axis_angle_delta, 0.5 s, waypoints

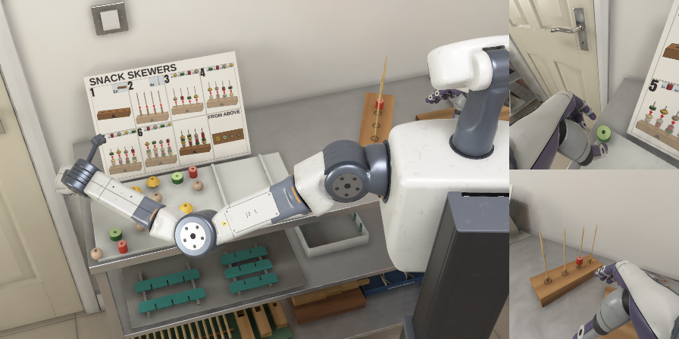R 535 -93 153, -3 48 -88, 94 32 14, 96, tips 15 -12 123, 21 106 124, 4 106 125, -13 107 122, -28 104 102. L 335 859 74, 47 -20 -86, -38 -93 1, 27, tips 15 -17 125, 15 -76 126, 7 -43 74, -10 -40 66, -21 -39 60. Base. Camera -840 372 1261, 72 3 -69, 2 -100 -1

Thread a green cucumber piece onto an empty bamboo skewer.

right position: 0.0 0.0 0.0
left position: -0.2 0.7 -1.6; rotation: 0.50 0.50 0.71 0.7; gripper: 2.8; thumb: 0.0 0.0 0.0; index: -0.1 0.0 0.0; middle: 0.0 0.0 -0.1; little: -0.1 0.0 -0.1
base: 0.0 0.0 0.0
